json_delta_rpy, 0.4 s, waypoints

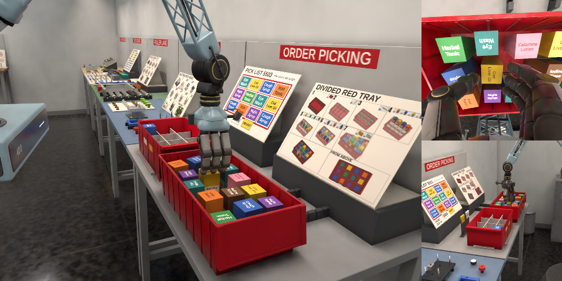R 626 109 152, 0 -3 -100, 5 -100 3, 57, tips 0 -41 176, 30 39 178, 0 39 178, -30 39 178. Base. Camera 380 -726 508, 27 91 -31, 96 -28 2

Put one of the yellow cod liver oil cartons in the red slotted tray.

{"arm": {"position": {"x": 2.2, "y": -0.7, "z": -30.0}, "rotation": {"roll": 0.0, "pitch": 0.0, "yaw": 1.0}, "grip": 0.36, "thumb": {"thumb_x": 0.0, "thumb_y": 0.8, "thumb_z": 0.0}, "index": {"index_x": 0.0, "index_y": -0.1, "index_z": 0.0}, "middle": {"middle_x": 0.0, "middle_y": -0.3, "middle_z": 0.0}, "ring": {"ring_x": 0.0, "ring_y": 0.3, "ring_z": 0.0}}}
